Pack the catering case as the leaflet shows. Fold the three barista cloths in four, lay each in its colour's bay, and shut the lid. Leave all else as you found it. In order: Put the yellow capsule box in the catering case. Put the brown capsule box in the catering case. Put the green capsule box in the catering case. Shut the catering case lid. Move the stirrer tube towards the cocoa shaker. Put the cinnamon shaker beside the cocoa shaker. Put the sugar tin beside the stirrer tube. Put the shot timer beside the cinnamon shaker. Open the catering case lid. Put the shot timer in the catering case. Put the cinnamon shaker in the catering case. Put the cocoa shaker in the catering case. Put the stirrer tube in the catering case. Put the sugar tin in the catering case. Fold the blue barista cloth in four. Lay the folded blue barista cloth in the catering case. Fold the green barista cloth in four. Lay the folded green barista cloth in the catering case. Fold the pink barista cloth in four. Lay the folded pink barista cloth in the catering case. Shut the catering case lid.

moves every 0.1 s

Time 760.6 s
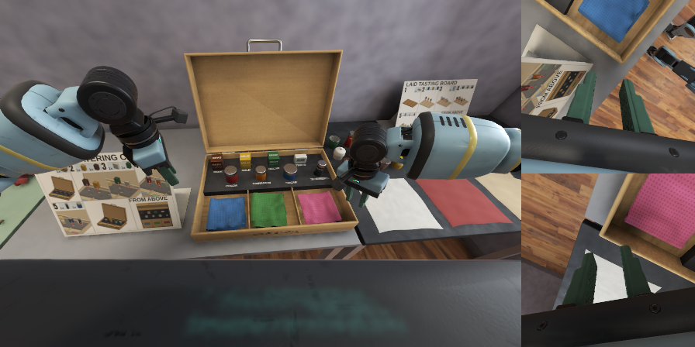C548 R571616321522597491437521575028e620542287 L441588323507600505547501412028e373557285 E500549

R519497490503515503500 L501495501501497499497
R519497490503515503500 L500495500500497499500
R520496490503515503500 L500494500500497499500
R520496490503515503500 L501494501501497499500
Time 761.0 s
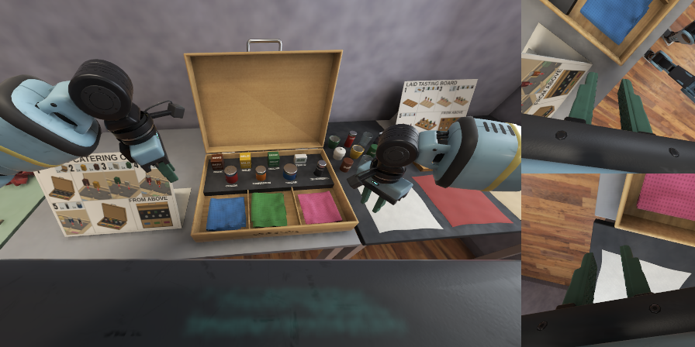C548 R579615318516598491453516587028e629543276 L442586323508600506551501414025e373557285 E500549

R520496490503516503500 L501495501501497499500
R520496490503516503504 L501495501500497499500e498492500
R520496490503515503500 L501494501500497499505
R520497490503515503500 L501494500501497499500
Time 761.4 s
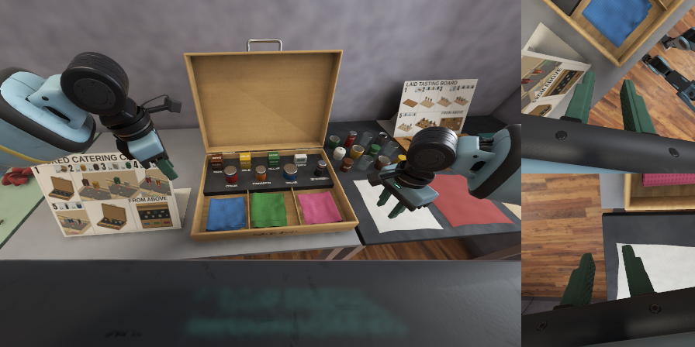C548 R589613312509599493477508597032e636544263 L442583323509599507555501417030e373554285 E500549

R520497490503516503500 L501494500501497499496
R520497490503516502500 L501494501500497499497
R520497491503515502500 L501494501500497499500
R521496491503515503500 L501494501501497499500
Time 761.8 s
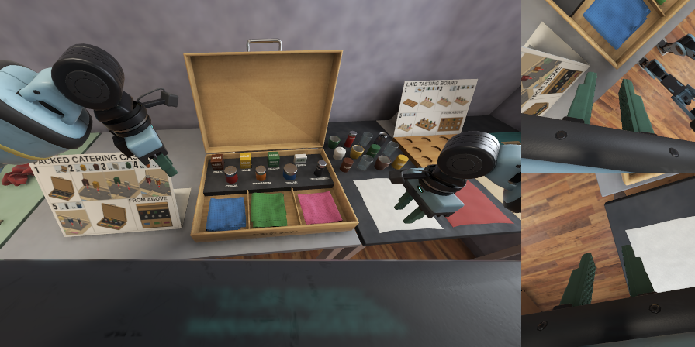C548 R597612309504600496497504600032e641545250 L442580323511599508559500419027e373553285 E500549

R521496491503516503504 L501494501501497499500
R519497492503515503500 L501494501501497499500
R512499495502509502500 L501497501500498499500
R504500499501502500497
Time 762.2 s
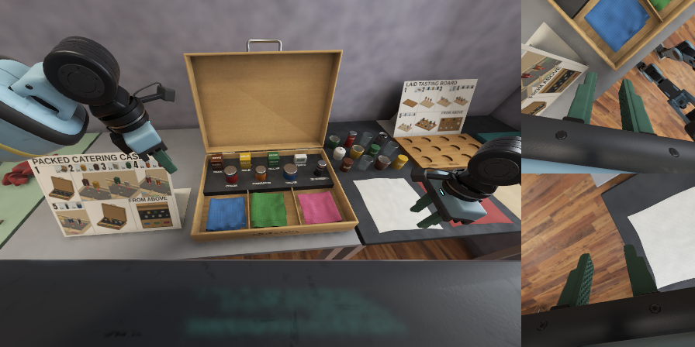C548 R604610305499600500517500598036e643547239 L443578324512599510562500422027e373552286 E500549

hold
hold
hold
R500500499
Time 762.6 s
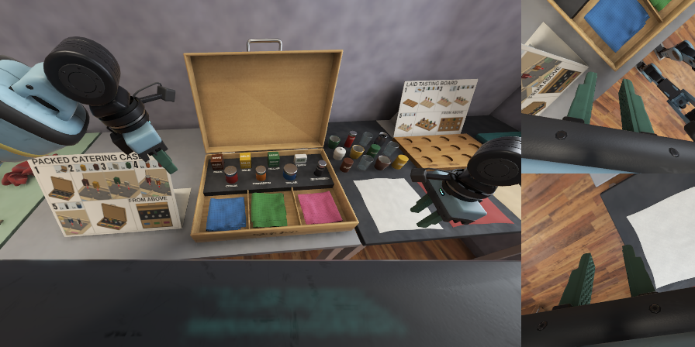C548 R604610305500600501517499599033e643547239 L443578324512599509562500422027e373552285 E500549

hold
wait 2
B500501499
B500503496
B501507491
